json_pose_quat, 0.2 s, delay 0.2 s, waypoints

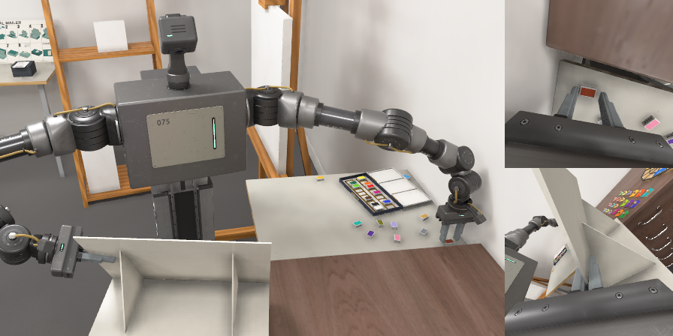R 418 -247 1065, 18 95 -27, 81 -30 -50, 3. L 373 794 830, 0 0 -100, -13 -99 0, 38. Base. Camera 1306 -180 1798, -82 26 -51, 30 95 0
{"right": {"position": [0.418, -0.247, 1.065], "rotation": [0.497, -0.727, -0.322, -0.346], "gripper": 0.003}, "left": {"position": [0.373, 0.794, 0.830], "rotation": [0.001, 0.998, -0.067, -0.002], "gripper": 0.038}, "base": [0.000, 0.000, 0.000]}

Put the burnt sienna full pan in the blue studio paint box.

{"right": {"position": [0.418, -0.247, 1.066], "rotation": [0.498, -0.727, -0.323, -0.345], "gripper": 0.000}, "left": {"position": [0.373, 0.796, 0.816], "rotation": [0.001, 0.998, -0.067, -0.001]}}
